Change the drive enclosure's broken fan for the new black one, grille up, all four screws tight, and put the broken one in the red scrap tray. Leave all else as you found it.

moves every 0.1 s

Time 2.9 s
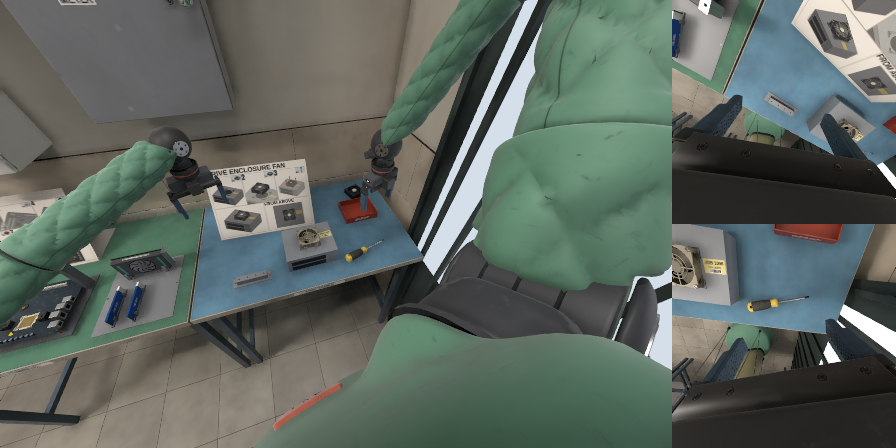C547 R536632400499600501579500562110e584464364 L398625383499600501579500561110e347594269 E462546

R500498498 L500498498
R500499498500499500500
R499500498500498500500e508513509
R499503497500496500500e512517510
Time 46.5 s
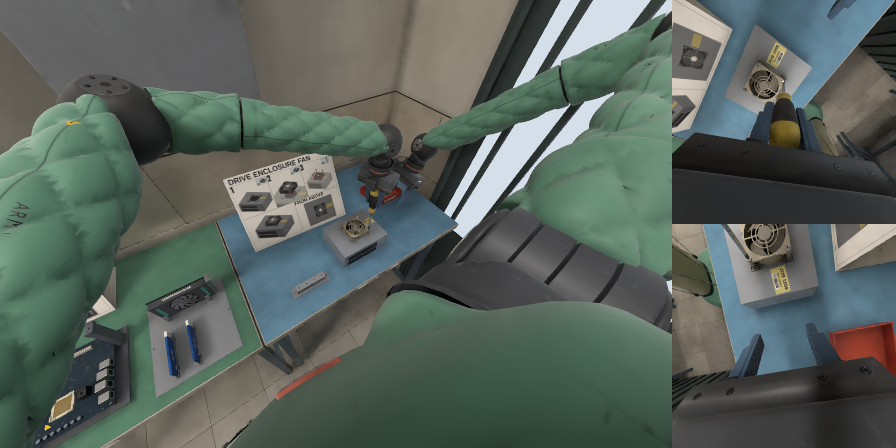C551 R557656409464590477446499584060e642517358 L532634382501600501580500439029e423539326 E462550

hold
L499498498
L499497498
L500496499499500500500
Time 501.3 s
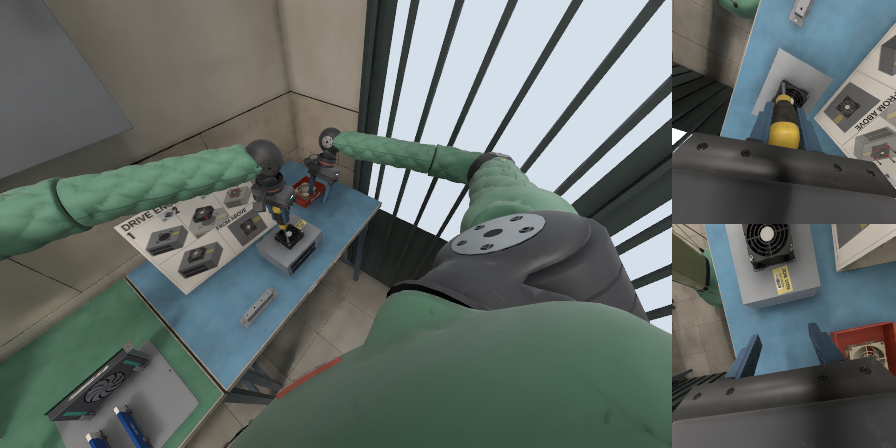C551 R484656412474590465419499558066e612600378 L459634364499600500407499537029e357567290 E462550

L500497498
L500495498
L500494498
L499494498500498500500
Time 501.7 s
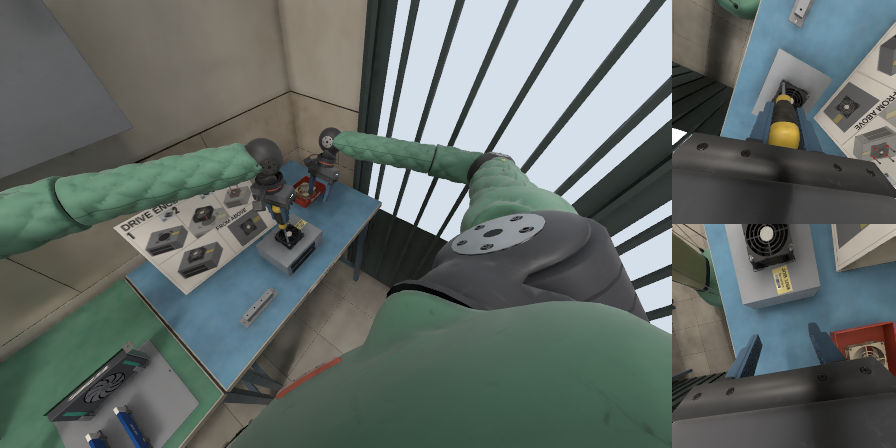C551 R484656412474590465419499558066e612600378 L459633364499600499407499537029e357567290 E462550

L500495498500489500500
L501497498500478500500
L501499498500464500500
L501499498500453500500
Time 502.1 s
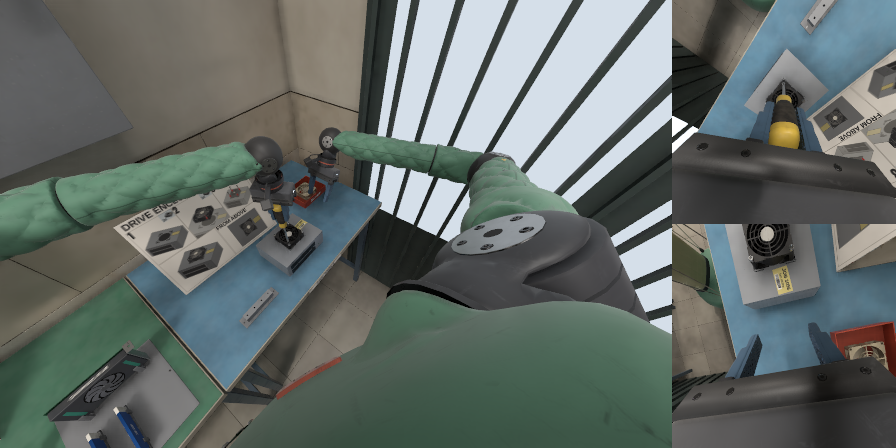C551 R484656412474590465419499558066e612600378 L459632363499600499400500506029e357568290 E462550

L501499498500449500500e504511502
L501498499500448500500
L501498499500447500500
L501499499500447500500
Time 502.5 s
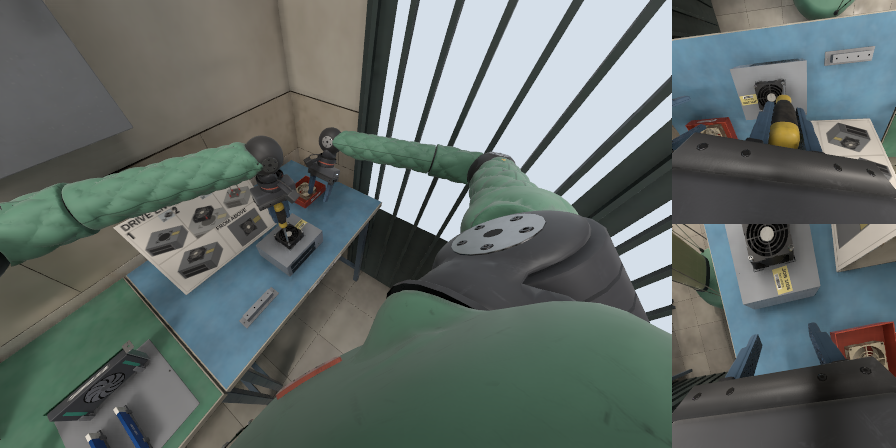C551 R484656412474590465419499558066e612600378 L460632363501600499424500435029e358573289 E462550

L501499499500447500500e505512502
L501498500500447500500
L500498500500447500500
L500499499500448500500
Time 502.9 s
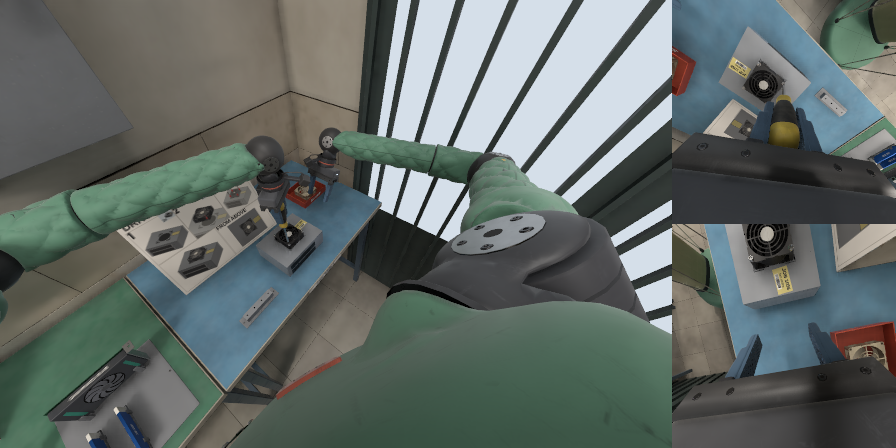C551 R484656412474590465419499558066e612600378 L460632364502600499492499400029e359578289 E462550

L500498500500447500500
L499499500500448500500e506513502
L499499499500448500500
L499498499500447500500
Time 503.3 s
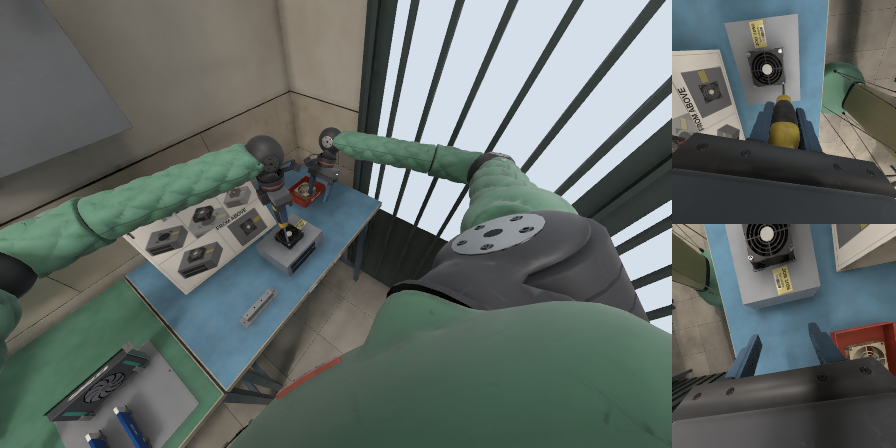C551 R484655412474590465419499558066e612600378 L460632365502600500566499425029e359583288 E462550

L499498499500448500500
L499499500500447500500
L499498499500447500500e507515500
L499499499500448500500
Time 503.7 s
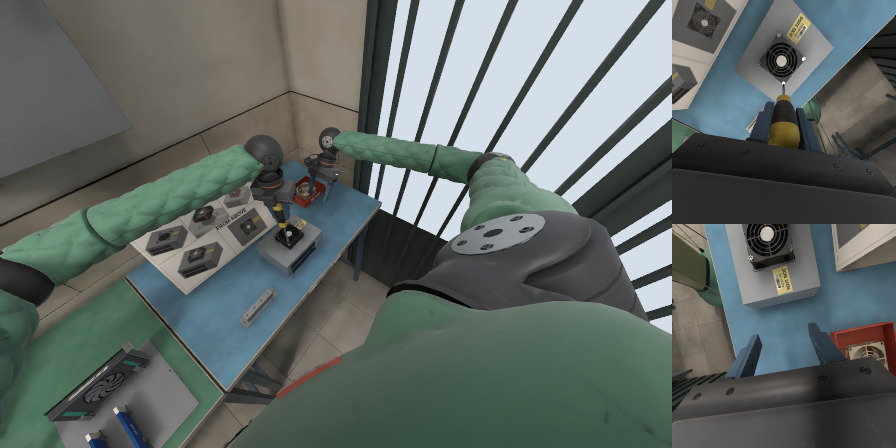C551 R484656412474590465419499558066e612600378 L460632366501600501600499493029e361590287 E462550

L498498499500448500500
L499500497500446500500
L500498498500447501500e508518500
L499498497500450500500e507514500
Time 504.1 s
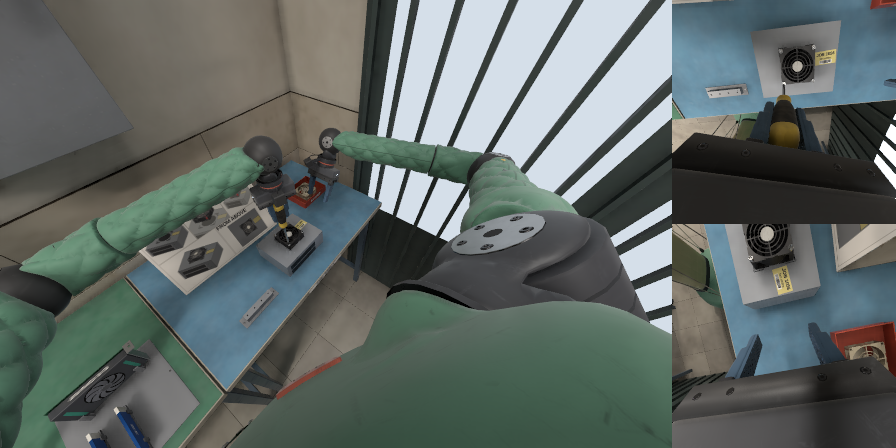C551 R484656412474590465419499558066e612600378 L459633366500600501576500565029e363598286 E462550

L499498496501458500500e501497502
L500499496501469500500e495481505
L500498499500484500500
Le501494504
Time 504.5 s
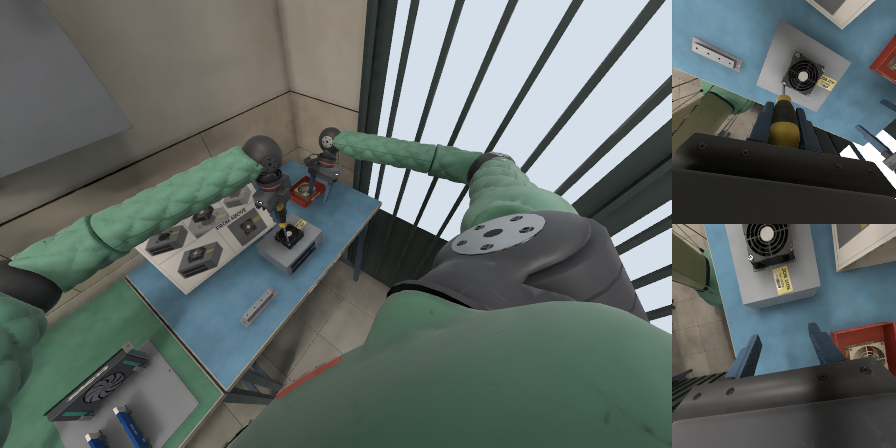C551 R484655412474590465419499558066e612600378 L459632365499600501538499592029e362594286 E462550

L500498499500499500500
hold
hold
hold
L500499499
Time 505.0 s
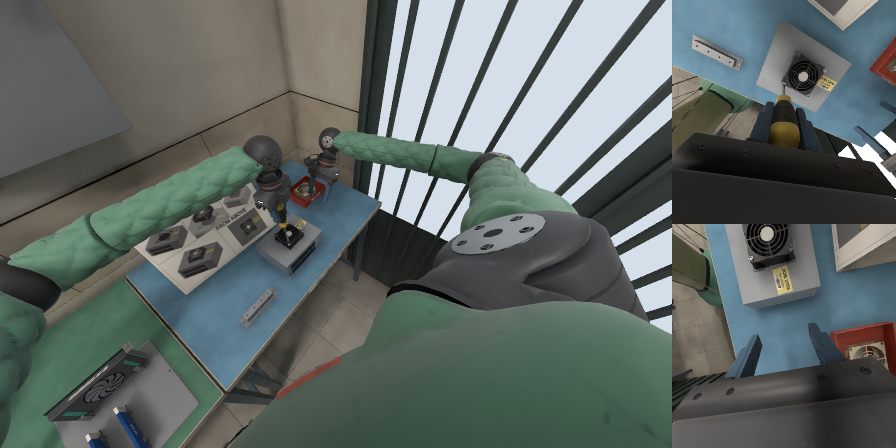C551 R484655412474590465419499558066e612600378 L459632365499600501537499593029e361593286 E462550

L500501499
L500504499
L500504498
L500504498
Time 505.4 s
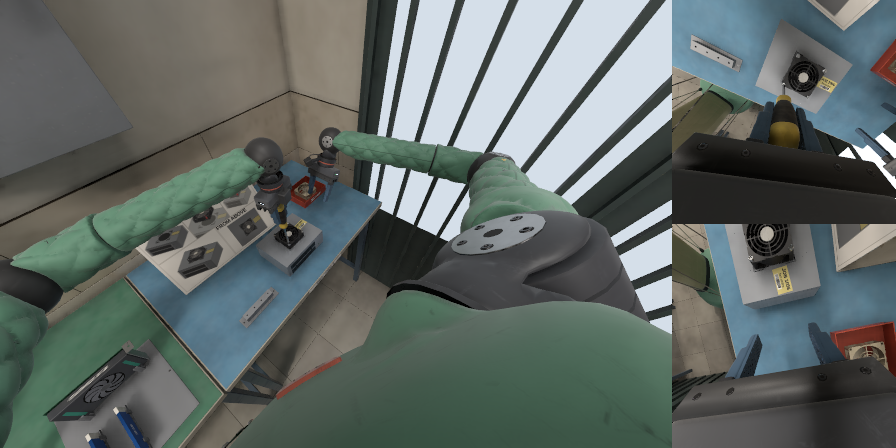C551 R484655412474590465419499558066e612600378 L459634366498600501538500593029e362594286 E462550

hold
hold
L499502499500501499500
L499501499500510499500
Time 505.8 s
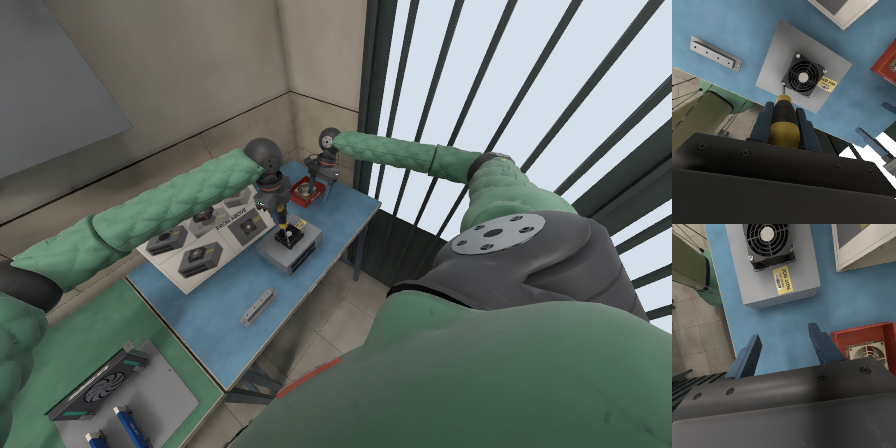C550 R484656412474590465419499558066e612600379 L458634366499600501540500592029e361594286 E462550

L501502499500520500500
L501501499500529500500
L502501499500535500500
L502501497501538500500
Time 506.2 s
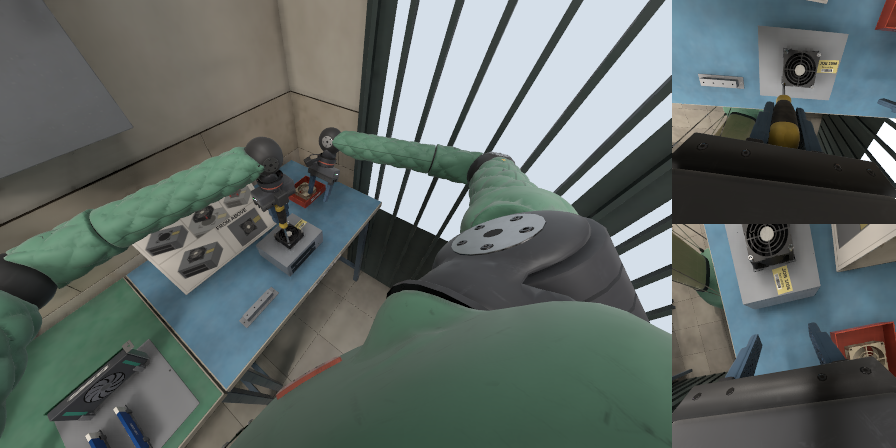C551 R484656412474590465419499558066e612600378 L459634366499600501575500566029e361591287 E462550

L502502497501538500500
L500502498500538499500
L500501498500539499500
L502502498500538500500
